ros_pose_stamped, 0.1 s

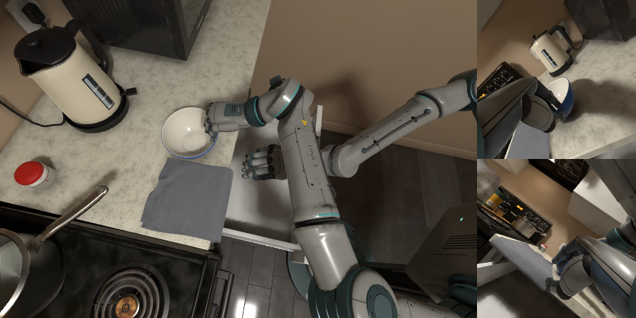R 559 273 945, 46 58 -67, 42 52 74, 30, tips 15 25 122, 21 70 123, 4 70 123, -12 70 119, -28 73 108. L 711 265 981, 20 16 -97, -72 -64 -26, 0, tips 16 -41 121, 21 -57 122, 4 -51 123, -12 -51 119, -28 -53 107. Camera 461 439 1480, 27 -29 -92, -66 -75 5
right_pose: {position: {x: 0.5592, y: 0.2727, z: 0.9448}, orientation: {x: 0.305, y: 0.861, z: 0.385, w: 0.133}}
right_gripper: {position: 0.0300}
right_thumb: {thumb_x: 0.0150, thumb_y: 0.0250, thumb_z: 0.1218}
right_index: {index_x: 0.0210, index_y: 0.0700, index_z: 0.1228}
right_middle: {middle_x: 0.0038, middle_y: 0.0700, middle_z: 0.1225}
right_ring: {ring_x: -0.0122, ring_y: 0.0705, ring_z: 0.1192}
right_little: {little_x: -0.0278, little_y: 0.0725, little_z: 0.1079}
left_pose: {position: {x: 0.7113, y: 0.2651, z: 0.9810}, orientation: {x: -0.905, y: 0.406, z: -0.061, w: 0.117}}
left_gripper: {position: 0.0000}
left_thumb: {thumb_x: 0.0164, thumb_y: -0.0408, thumb_z: 0.1213}
left_index: {index_x: 0.0211, index_y: -0.0567, index_z: 0.1215}
left_middle: {middle_x: 0.0039, middle_y: -0.0515, middle_z: 0.1231}
left_ring: {ring_x: -0.0121, ring_y: -0.0508, ring_z: 0.1194}
left_little: {little_x: -0.0278, little_y: -0.0529, little_z: 0.1068}

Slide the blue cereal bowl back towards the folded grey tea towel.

right_pose: {position: {x: 0.5592, y: 0.2726, z: 0.9449}, orientation: {x: 0.305, y: 0.861, z: 0.385, w: 0.133}}
right_gripper: {position: 0.0305}
right_thumb: {thumb_x: 0.0148, thumb_y: 0.0248, thumb_z: 0.1217}
right_index: {index_x: 0.0210, index_y: 0.0696, index_z: 0.1227}
right_middle: {middle_x: 0.0038, middle_y: 0.0701, middle_z: 0.1225}
right_little: {little_x: -0.0278, little_y: 0.0725, little_z: 0.1082}
left_pose: {position: {x: 0.7083, y: 0.2710, z: 0.9760}, orientation: {x: -0.907, y: 0.400, z: -0.058, w: 0.117}}
left_thumb: {thumb_x: 0.0179, thumb_y: -0.0695, thumb_z: 0.1053}
left_index: {index_x: 0.0203, index_y: -0.0440, index_z: 0.1170}
left_middle: {middle_x: 0.0052, middle_y: -0.0377, middle_z: 0.1155}
left_ring: {ring_x: -0.0123, ring_y: -0.0475, ring_z: 0.1180}
left_little: {little_x: -0.0278, little_y: -0.0528, little_z: 0.1072}
